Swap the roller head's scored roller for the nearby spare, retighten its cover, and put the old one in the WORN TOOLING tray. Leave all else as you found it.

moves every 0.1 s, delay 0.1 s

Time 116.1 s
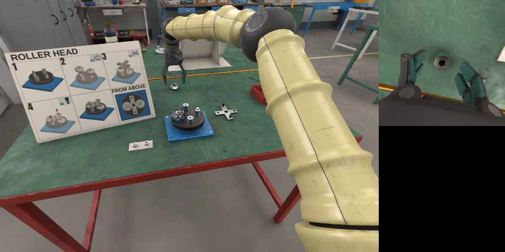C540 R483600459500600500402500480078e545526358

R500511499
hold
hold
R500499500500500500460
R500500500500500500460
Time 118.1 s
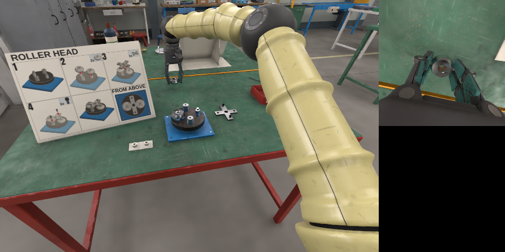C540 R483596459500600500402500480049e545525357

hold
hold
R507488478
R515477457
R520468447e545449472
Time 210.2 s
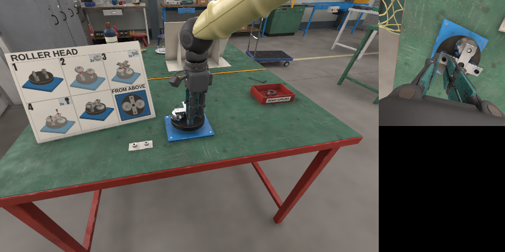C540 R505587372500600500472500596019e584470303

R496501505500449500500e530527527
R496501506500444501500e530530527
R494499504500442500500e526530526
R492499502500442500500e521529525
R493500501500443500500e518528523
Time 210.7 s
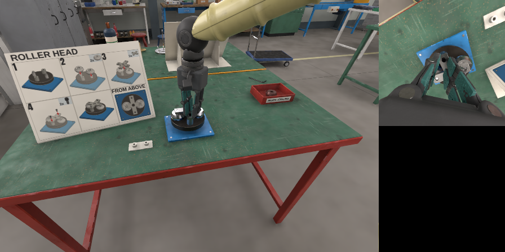C540 R503586374500600500408500538019e597483315

R493500500500443500500e516528522
R493500498500443500500e514527520
R493501496500442500500e512525518
R494501495500443500500e511524516
R495500494499443500500e510524515
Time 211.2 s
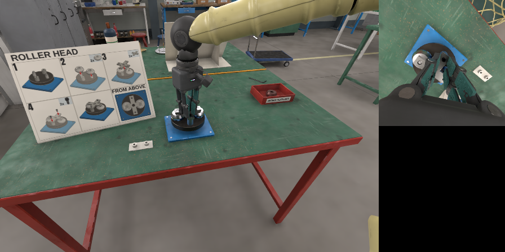C540 R499586374500600500424501436019e605497326

R497500493499443500500e510523514
R498500493500444500500e511522512
R499500492500445500500e510521510
R501501493500446500500e510521509
R503500494500446500500e511521508
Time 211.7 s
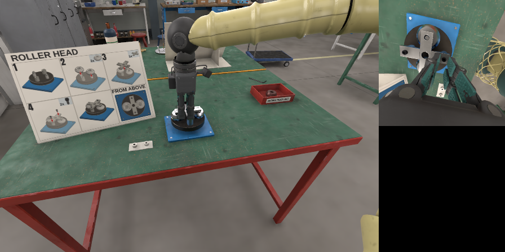C540 R498586370500600500519500402019e611510333

R504500495500446500500e509521508
R504500495499448500500e509520507
R505500497499448500500e509519506
R506501498500448500500e509519505
R507500499500448500500e509519505
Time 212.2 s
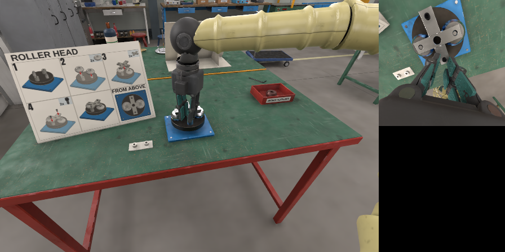C540 R500586368500600500593500464019e616521337

R506500500500448500500e508518505
R506500502500449500500e507518505
R506500503500449500500e507517504
R504500503500458500500e504514504
R501500501500478500500
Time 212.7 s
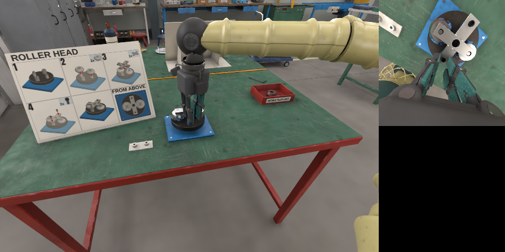C540 R504586368500600500581500558019e621531340

R500500500
hold
R500500500500500500500
hold
hold
R500500500500500500481
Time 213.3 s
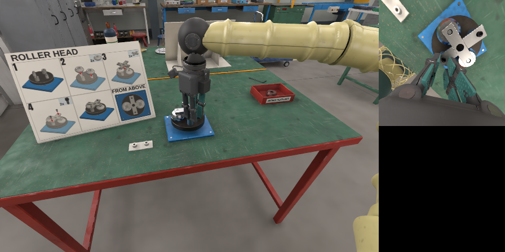C540 R504586369500600500568500573019e621533340

hold
hold
hold
R499500499500508500500
R497499498500528500500
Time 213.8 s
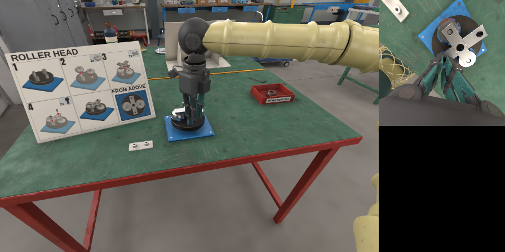C540 R504586369500600500568500573008e621533340

R495499497500544499500e493485497
R494499498500550499500e493485497
R493500499500551500500e493483496
R493500500500552500500e493482495
R493500501501552500500e492481494
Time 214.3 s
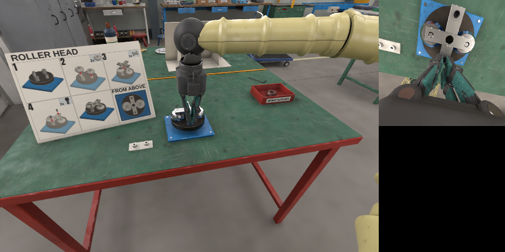C540 R502586368500600500600500505008e618525339

R493500503501552500500e491481494
R493500504500552500500e490481495
R494500505500553500500e491481494
R495500506501554500500e491480492
R496500507501554500500e491479491
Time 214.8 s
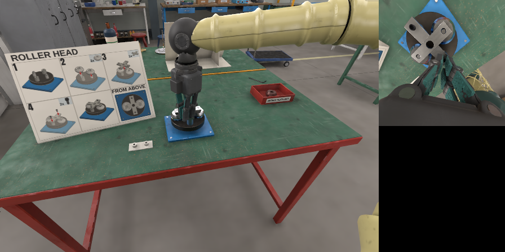C540 R499586369500600499559499419008e613515336

R498500507501554500500e491479490
R499500507501555500500e491478489
R501500507501554500500e490478488
R502500506501554499500e490477487
R503500505500555499500e489476486
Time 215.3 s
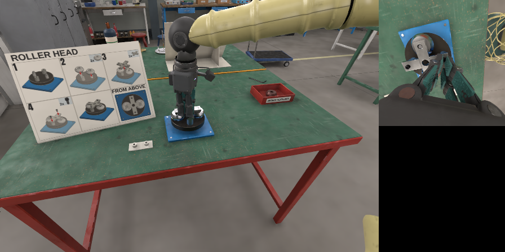C540 R498586373499600500460499408008e608504330

R504500504500557500500e489475484
R505500503501558500500e488474482
R506500502500557499500e486474481
R506500501500557499500e483473479
R506500499500558499500e481471477
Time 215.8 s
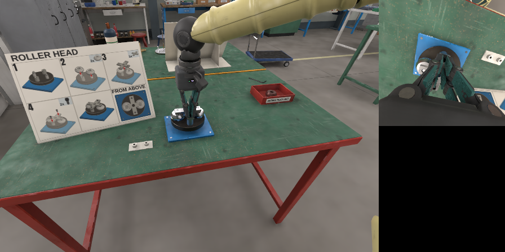C540 R501587375499600500400499491008e602491321

R506500498500558499500e478470476
R505500497500557499500e475469474
R504500495500557499500e470469472
R503500495500552499500e470473474
R501499497500531499500e480484484
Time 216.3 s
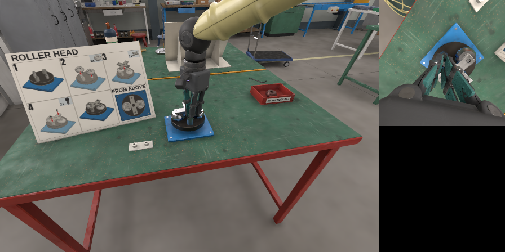C540 R505587373499600500446500584008e590475308

R500499499500510499500
hold
hold
R500500501500499500514
R500500501500499500511
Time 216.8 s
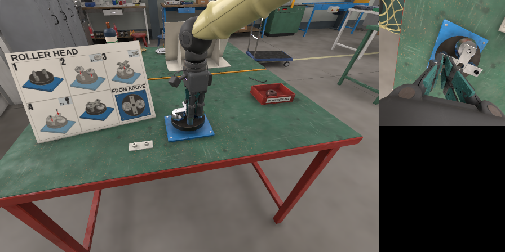C540 R505586372500600500472500596008e585470304

R500500500
hold
R499499500500496500500
R498500502500479500500e513510511
R497501504500462500500
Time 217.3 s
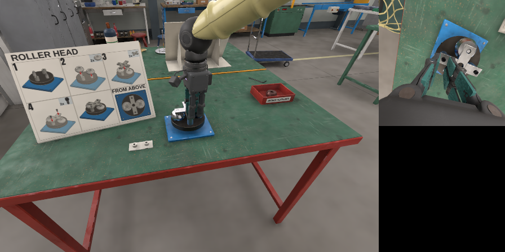C540 R505586373500600500469500595019e586471304

R497501505500455500500e525524523
R496500504500454500500e524526523
R496500503500454500500e521525521
R496500502500459500500e516521518
R497500501500476500500
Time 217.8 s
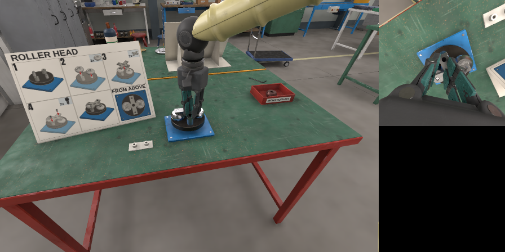C540 R503586375500600500410500543019e597483315

hold
hold
R500500500500500500500
R500500500
hold
R499499500500500500481
